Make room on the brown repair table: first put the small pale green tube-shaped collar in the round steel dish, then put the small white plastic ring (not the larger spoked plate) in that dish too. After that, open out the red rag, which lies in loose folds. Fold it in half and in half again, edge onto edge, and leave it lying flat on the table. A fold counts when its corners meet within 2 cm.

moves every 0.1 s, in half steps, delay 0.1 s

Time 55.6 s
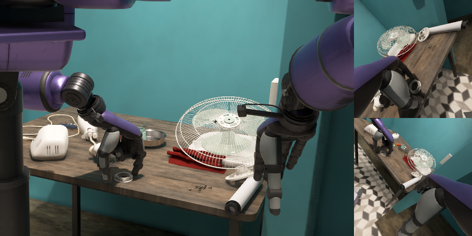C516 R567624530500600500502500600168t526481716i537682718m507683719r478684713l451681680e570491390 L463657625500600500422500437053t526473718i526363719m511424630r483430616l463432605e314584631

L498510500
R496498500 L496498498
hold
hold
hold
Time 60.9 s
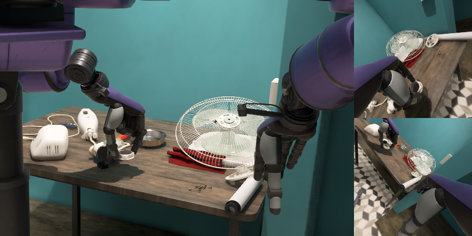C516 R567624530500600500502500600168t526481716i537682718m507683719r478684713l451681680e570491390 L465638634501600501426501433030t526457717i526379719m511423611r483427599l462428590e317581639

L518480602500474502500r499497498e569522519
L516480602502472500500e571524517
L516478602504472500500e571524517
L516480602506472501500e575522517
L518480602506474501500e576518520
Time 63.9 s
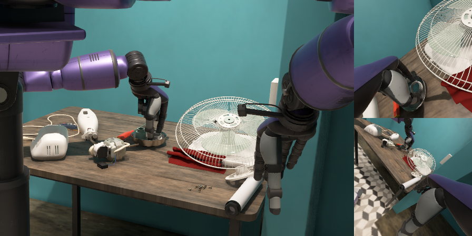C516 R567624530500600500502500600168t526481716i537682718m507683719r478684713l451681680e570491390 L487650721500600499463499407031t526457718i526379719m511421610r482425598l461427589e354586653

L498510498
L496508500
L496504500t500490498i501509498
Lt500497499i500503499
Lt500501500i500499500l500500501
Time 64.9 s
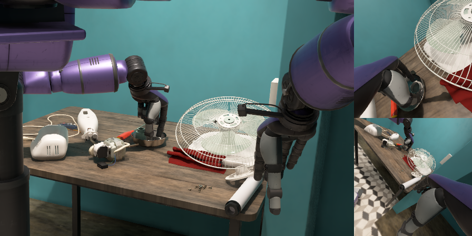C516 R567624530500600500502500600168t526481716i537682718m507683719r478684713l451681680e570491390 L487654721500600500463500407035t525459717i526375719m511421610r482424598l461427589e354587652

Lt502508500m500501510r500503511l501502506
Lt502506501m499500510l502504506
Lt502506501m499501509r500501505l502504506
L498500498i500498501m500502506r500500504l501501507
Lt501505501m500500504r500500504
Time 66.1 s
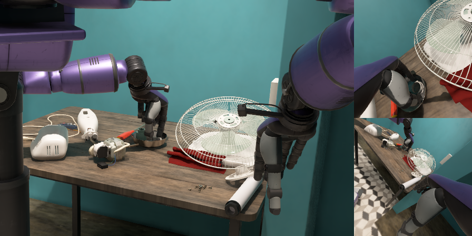C516 R567624530500600500502500600168t526481716i537682718m507683719r478684713l451681680e570491390 L487653721500600500463500407039t526464718i527374720m511424629r483430615l463432604e354587652

L498452500
L496438498
L495430489t500505500i500495500
L491436469t500514500i500487500
L485450444t500521500i500479500
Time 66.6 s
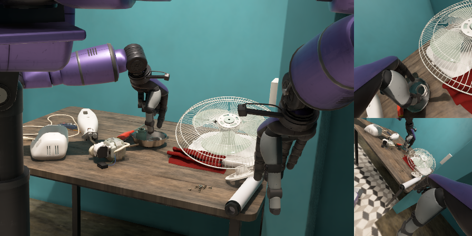C516 R567624530500600500502500600168t526481716i537682718m507683719r478684713l451681680e570491390 L487640720501600501464501407037t526462718i527374720m511424629r483430615l463432604e353584655

L480466420t500525500i500475500
L477478405t500526500i500474500e509512489
L476482399t500527500i500479500
L482488400t501519501i500475498
L494498401t501513500i500481498
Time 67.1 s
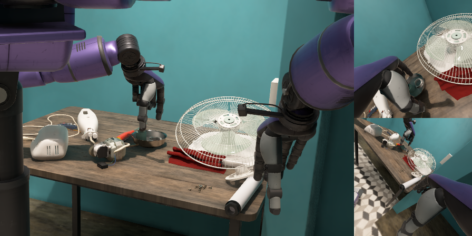C516 R567624530500600500502500600168t526481716i537682718m507683719r478684713l451681680e570491390 L482630699503600502464503407092t526499718i527337720m511424630r483430615l463432604e346585651

L507510406493502507500t500512498
L523524406491502507500i500497499e570532481
L535530407e579536478
L539532407494500503500e581538472
L539534407492502503500
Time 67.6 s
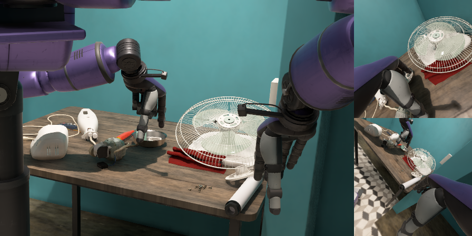C516 R567624530500600500502500600168t526481716i537682718m507683719r478684713l451681680e570491390 L486634674501600500464501407120t526518716i527320718m511424630r483430615l463432604e352593643

L537532409
L537532411494502501500
L535530413
L531526425496502502500e560522466
L521520446e548514479
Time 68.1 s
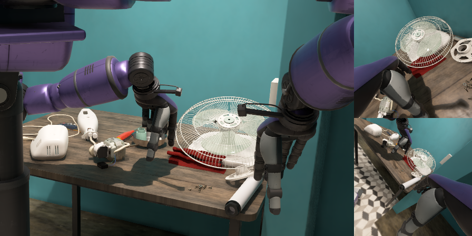C516 R567624530500600500502500600168t526481716i537682718m507683719r478684713l451681680e570491390 L497643649499600497464497407120t526519716i527321718m511424630r483430615l463432604e366603632

L513510467494502499500
hold
L498500498
L496500500498500498500
hold
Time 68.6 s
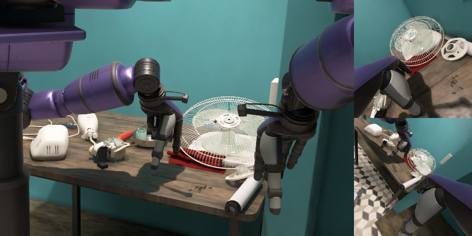C516 R567624530500600500502500600168t526481716i537682718m507683719r478684713l451681680e570491390 L500646641498600495464495407121t526519716i527321718m511424630r483430615l463432604e371605628

L498498500
hold
hold
L498498502
hold
hold
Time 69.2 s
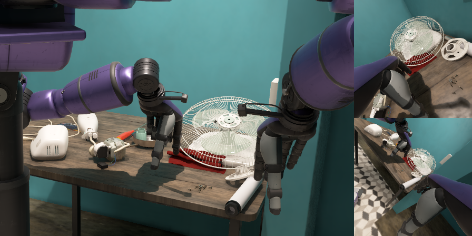C516 R567624530500600500502500600168t526481716i537682718m507683719r478684713l451681680e570491390 L500646641498600495464495407121t526519716i527321718m511424630r483430615l463432604e370605628

hold
Li501497499m500500502
Li505497499m499498523
Li510497500m497476560
Li511496500m499424582
Li510494499m501410562
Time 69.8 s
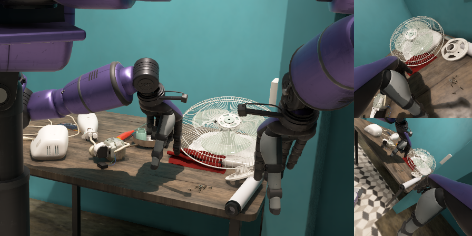C516 R567624530500600500502500600168t526481716i537682718m507683719r478684713l451681680e570491390 L500646641498600495464495407125t526519716i534322719m509414674r483430615l463432604e370605628

Lm503428526
Lm502461503
Lm501481500
hold
hold
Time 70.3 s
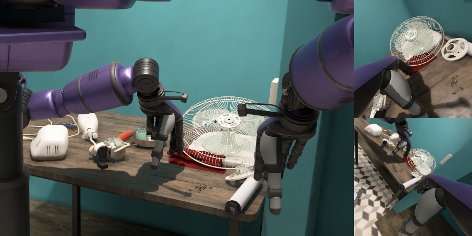C516 R567624530500600500502500600168t526481716i537682718m507683719r478684713l451681680e570491390 L500646641498600495464495407168t526519716i542317718m511319719r483430615l463432604e370605628

hold
hold
hold
hold
hold
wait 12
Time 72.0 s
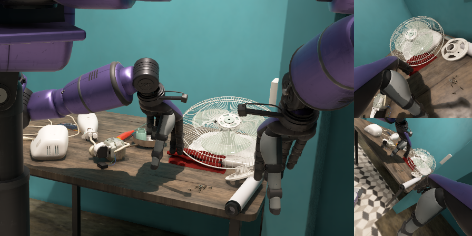C516 R567624530500600500502500600168t526481716i537682718m507683719r478684713l451681680e570491390 L500646641498600495464495407168t526519716i542317718m511317719r483430615l463432604e370605628

hold
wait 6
L501504506
L505512515
L508522523
L508530525
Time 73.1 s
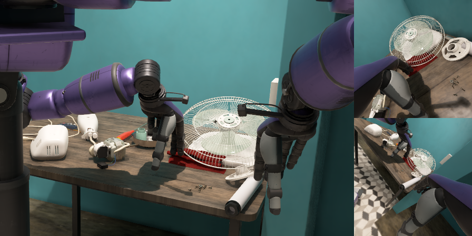C516 R567624530500600500502500600168t526481716i537682718m507683719r478684713l451681680e570491390 L501648643498600495464495407168t526519716i542317718m511317719r483430615l463432604e370605628

L506530519
L501528510
L498524504
L496520500
L498516498
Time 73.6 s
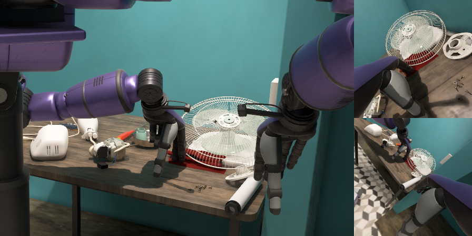C516 R567624530500600500502500600168t526481716i537682718m507683719r478684713l451681680e570491390 L502656647498600494464494407168t526519716i542317718m511317719r483430615l463432604e369605628

L498510498
hold
hold
hold
hold
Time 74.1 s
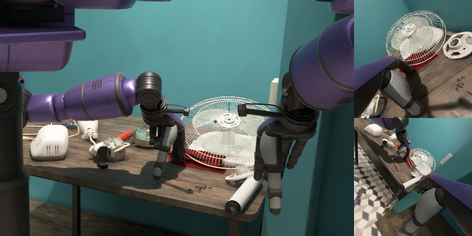C516 R567624530500600500502500600168t526481716i537682718m507683719r478684713l451681680e570491390 L503657647499600497464496407168t526519716i542317718m511317719r483430615l463432604e368605627

Lm500499500
hold
hold
hold
Lm500498501
hold
hold
hold
hold
hold
hold
Lm501500500
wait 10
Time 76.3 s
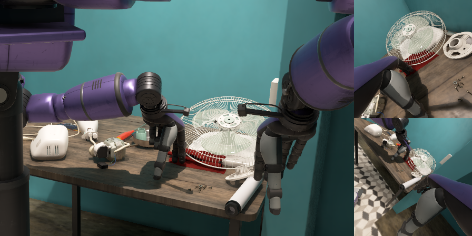C516 R567624530500600500502500600168t526481716i537682718m507683719r478684713l451681680e570491390 L503657647499600497464497407168t526519716i542317718m511317719r483430615l463432604e368605627

Lm499500500
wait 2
L493504489e522498504
L490504479
L483506464
L477504452m501503501
L469504447
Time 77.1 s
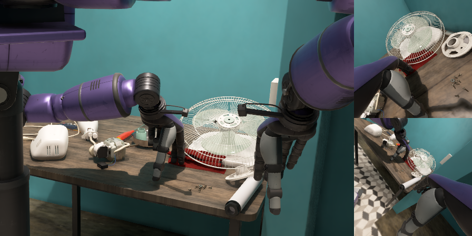C516 R567624530500600500502500600168t526481716i537682718m507683719r478684713l451681680e570491390 L501657644499600497464497407168t526519716i542317718m510314719r483430615l463432604e367605626

L463506450m501504501
L452506461496502504500m500504501
L445504470e476496500
L438504476496502504500e469494505
L436506478496502504500m499503500e468494503
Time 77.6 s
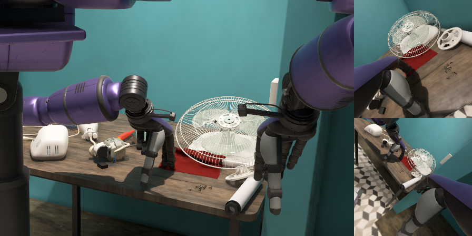C516 R567624530500600500502500600168t526481716i537682718m507683719r478684713l451681680e570491390 L491657632500600497463497407168t526519716i542317718m512317719r483430615l463432604e357606622

L436506478496502504500
L438504478
L440504476496502504500
L443506470
L452504461495502506500e491500493
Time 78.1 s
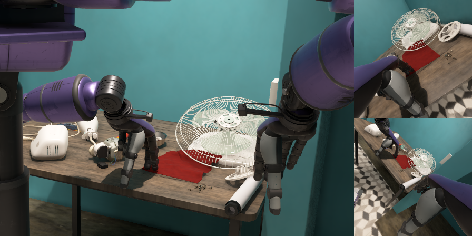C516 R567624530500600500502500600168t526481716i537682718m507683719r478684713l451681680e570491390 L476657626500600497460497408168t526519716i542317718m511318719r483430615l463432604e341603622

L458504452m499501501e501504490
L465506444497502506500e508510483
L470506441498502504500e510514477
L470504439496502504500e510516477
L470504441
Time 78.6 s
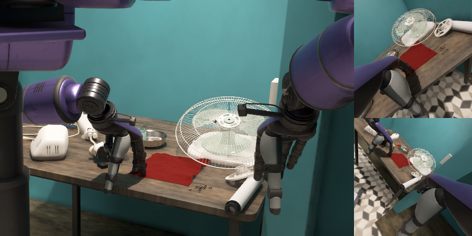C516 R567624530500600500502500600168t526481716i537682718m507683719r478684713l451681680e570491390 L466657614500600497459498409168t526519716i542317718m510316719r483430615l463432604e333601617

L470504441496504504500m500503501
L472504441
L473504445496502504500
L476502453494502503500t500496501i500508501m501505500
L481492468t500488501i500515501m501512499
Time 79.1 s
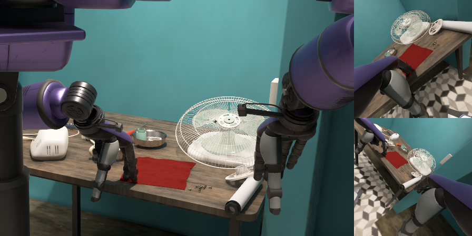C516 R567624530500600500502500600168t526481716i537682718m507683719r478684713l451681680e570491390 L459657599499600498457498410168t526519716i542317718m510317720r483430615l463432604e328603610

L488480481i500514501e528510501
L495466491t500487500i500511500m500512500
L498458498t500487500i500511500m500513500
L498464500t500486500i500511499m500513500
L496476500t500486500i500511500m500512500
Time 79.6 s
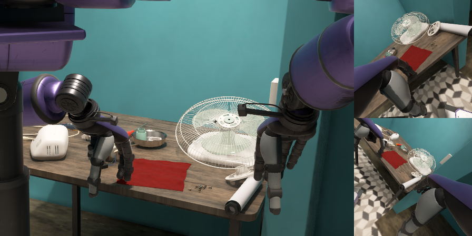C516 R567624530500600500502500600168t526481716i537682718m507683719r478684713l451681680e570491390 L457651594499600496456496410139t527501717i541338720m511334719r483430615l463432604e329603609

Lt500487500i500512500m500512500
Lt500488500i500513500m500512500
Lt500489500i500512500m500512500
L498498498t500490500i500512500m500512500
Lt500490500i500512500m500512500
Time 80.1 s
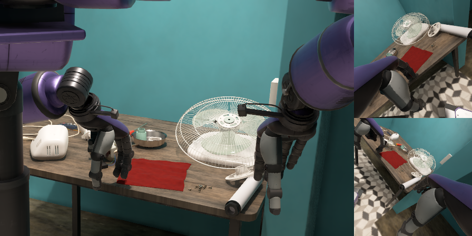C516 R567624530500600500502500600168t526481716i537682718m507683719r478684713l451681680e570491390 L456648594498600495456494410099t527481717i541357719m511354719r483430615l463432604e330604608

Lt500491500i500512500m500512500
Lt500491500i500512500m500512500
Lt500491500i500512500m500512500
Lt500491500i500511500m500512500
Lt500491500i500505500m500505500
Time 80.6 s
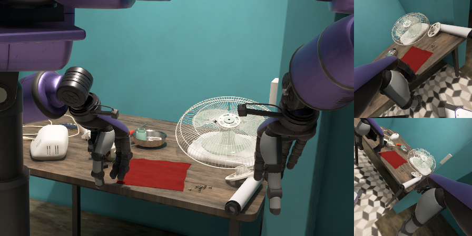C516 R567624530500600500502500600168t526481716i537682718m507683719r478684713l451681680e570491390 L456647594498600495456494410066t527467717i541376719m511374719r483430615l463432604e330604608

Lt500490500i500503500m500505500
Lt500501500m500501500
L498500500t500497499i500504499m500505499r500499497l500499498
Lt500501500i500499500m500499500r500500501l501500500
Lt500494500i500502500m500502500r500500499l500500499
